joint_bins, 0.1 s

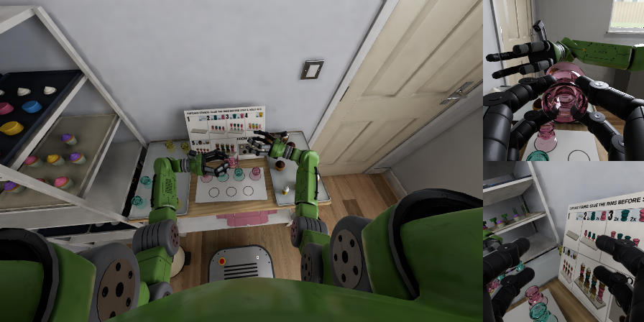R joints 18 -3 28 69 120 -95 48, 582 -104 245, 48 87 3, 84 -46 -29, 66, tips 18 -41 146, 18 41 147, -18 41 147, -18 -41 147. L joints 11 -17 66 32 133 -126 36, 475 22 240, 0 -100 0, -100 0 0, 17, tips 18 18 145, 18 -15 146, -18 -14 146, -18 17 146. Torso joints 759. Base. Camera 104 -7 813, 54 -5 -84, -9 -100 0

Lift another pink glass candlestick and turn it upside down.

129 131 127 125 138 110 128 134 128 128 128 128 128 128 128 128 128 128 128 128 128 128 128 128 128 128 128 5 128 128 128 128 128 127 128 128 128 128 128 127 128 128 128 128
